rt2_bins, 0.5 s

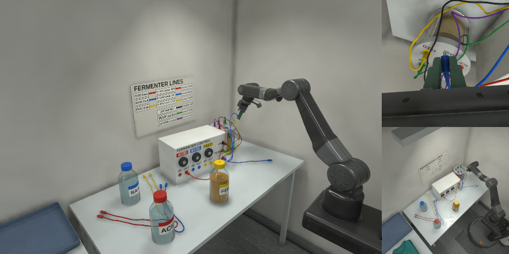R 780 -231 1062, 41 -5 -91, -33 92 -20, 12. Base. Camera -115 1044 1537, 70 -64 -33, -68 -73 -3

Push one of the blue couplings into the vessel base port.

0 173 131 114 176 79 119 255 128 128 128
